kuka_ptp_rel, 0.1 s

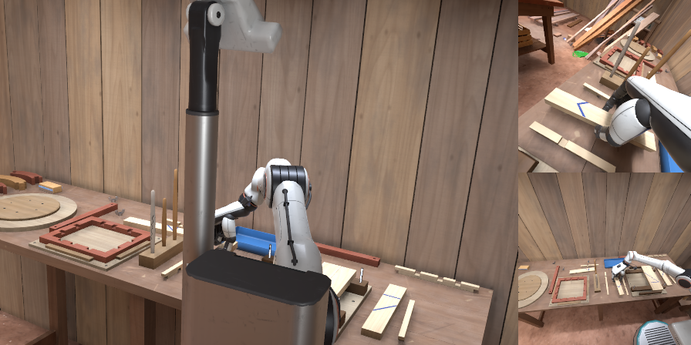R joints -29 58 53 19 81 -98, 601 481 63, -24 -1 -97, -4 100 0, 17, tips 21 40 176, 21 97 178, 9 61 100, -14 57 89, -30 56 80. Torso joints 530. Base. Camera -799 -269 790, 88 38 -27, 41 -91 6

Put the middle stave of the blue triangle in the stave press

PTP_REL {A1 0.02, A2 -0.33, A3 -0.17, A4 -0.31, A5 0.50, A6 0.16}
GRIP(2.3)
SET_ring({ring_x 0.0, ring_y 1.1, ring_z -1.0})
